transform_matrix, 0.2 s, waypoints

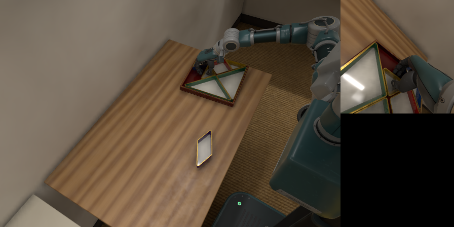R 548 -365 30, -5 -1 -100, 97 22 -5, 18, tips 15 30 124, 24 63 125, 6 63 125, -10 40 66, -22 39 59. Camera 167 436 908, 35 -47 -81, -83 -56 -3
matrix: -0.220 0.974 -0.047 0.548 0.976 0.220 -0.006 -0.365 0.005 -0.047 -0.999 0.030; gripper: 0.018; thumb: 0.015 0.030 0.124; index: 0.024 0.063 0.125; middle: 0.006 0.063 0.125; ring: -0.010 0.040 0.066; little: -0.022 0.039 0.059

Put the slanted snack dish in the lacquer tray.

matrix: -0.220 0.974 -0.047 0.547 0.976 0.220 -0.006 -0.365 0.005 -0.047 -0.999 0.039; little: -0.021 0.039 0.060
